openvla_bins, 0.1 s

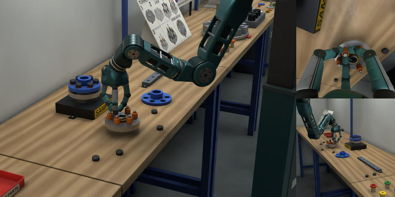R -112 35 1701, -1 92 39, 89 18 -43, 14, tips 0 -16 152, 13 7 152, -14 8 152. Base. Camera 760, 1 -92 -39

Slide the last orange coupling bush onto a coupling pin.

128 129 128 128 128 128 1 128 125 129 132 130 130 124 130 130 128 128 128
